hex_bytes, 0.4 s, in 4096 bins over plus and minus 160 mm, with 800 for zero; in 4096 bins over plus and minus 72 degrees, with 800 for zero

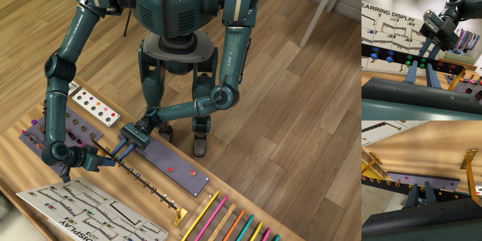R -281 920 339, 57 80 17, -72 40 56, 17. L -257 923 365, -62 0 -79, -79 -1 62, 23. Base. Camera 1037, -2 88 48, 100 3 0

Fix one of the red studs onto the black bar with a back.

7177865D979E93C7E8D837CE6E75DC8336947C9CA3800800800
